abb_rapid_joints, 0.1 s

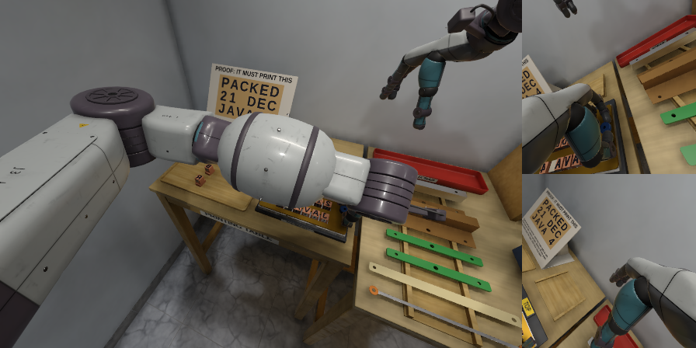R joints 87 64 -27 119 -115 95 -142, 685 -369 254, 0 0 -100, 100 0 0, 119, tips 21 -14 152, 30 130 154, 6 130 154. L joints 118 6 -97 118 45 -92 100, 538 -243 29, 0 0 -100, -97 24 0, 7, tips 22 -37 134, 30 -75 136, 9 -55 95. Torso joints 339. Base. Head -3 46. Camera 243 -4 489, 70 -3 -72, -5 -100 0
T_ROB_R: MoveAbsJ [87.5,64.2,-27.5,118.9,-115.4,94.8,-142.2], vmax, fine, tool0;
T_ROB_R: g_MoveTo 119.0;
T_ROB_R: Set_thumb [21.3,-13.5,151.9];
T_ROB_R: Set_index [29.9,129.6,153.6];
T_ROB_R: Set_middle [5.7,130.2,154.5];
T_ROB_L: MoveAbsJ [117.8,5.8,-97.5,117.6,44.7,-91.8,99.5], vmax, fine, tool0;
T_ROB_L: g_MoveTo 7.0;
T_ROB_L: Set_thumb [21.5,-37.4,133.7];
T_ROB_L: Set_index [30.0,-74.6,135.7];
T_ROB_L: Set_middle [8.8,-54.9,94.5];
Set_torso [338.6];
Set_base [0.0,0.0,0.0];
Set_head [-2.8,45.8];

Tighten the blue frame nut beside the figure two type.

T_ROB_R: Set_thumb [21.3,-13.4,152.0];
T_ROB_R: Set_index [30.0,129.5,153.6];
T_ROB_L: MoveAbsJ [117.7,5.9,-97.5,117.5,44.6,-91.7,99.5], vmax, fine, tool0;
T_ROB_L: g_MoveTo 0.0;
T_ROB_L: Set_thumb [15.5,-44.4,131.7];
T_ROB_L: Set_index [33.2,-69.4,133.5];
T_ROB_L: Set_middle [8.8,-54.9,93.8];
Set_base [0.1,0.1,0.0];
